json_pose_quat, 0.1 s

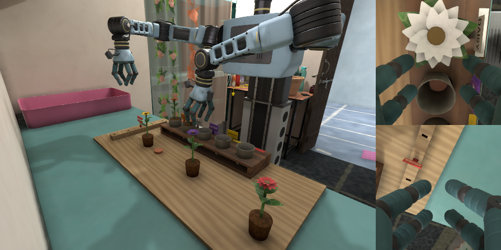R 490 -367 238, 0 0 -100, 42 -91 0, 13, tips 19 -15 131, 19 15 131, -19 14 131, -19 -14 131. L 366 -43 123, 1 -18 -98, -100 0 -1, 48, tips 19 32 131, 19 -32 131, -19 -31 131, -19 32 131. Base. Camera 869 454 368, -63 -69 -36, -74 67 0
{"right": {"position": [0.490, -0.367, 0.238], "rotation": [0.002, -0.976, -0.216, 0.000], "gripper": 0.013, "thumb": [0.019, -0.015, 0.131], "index": [0.019, 0.015, 0.131], "middle": [-0.019, 0.014, 0.131], "ring": [-0.019, -0.014, 0.131]}, "left": {"position": [0.366, -0.043, 0.123], "rotation": [0.062, 0.704, -0.704, 0.067], "gripper": 0.048, "thumb": [0.019, 0.032, 0.131], "index": [0.019, -0.032, 0.131], "middle": [-0.019, -0.031, 0.131], "ring": [-0.019, 0.032, 0.131]}, "base": [0.000, 0.000, 0.000]}

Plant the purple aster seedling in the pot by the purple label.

{"right": {"rotation": [0.001, -0.976, -0.216, 0.000], "gripper": 0.014, "index": [0.019, 0.016, 0.131], "ring": [-0.019, -0.015, 0.131]}, "left": {"position": [0.368, -0.031, 0.169], "rotation": [0.062, 0.706, -0.703, 0.066], "middle": [-0.019, -0.032, 0.131]}}
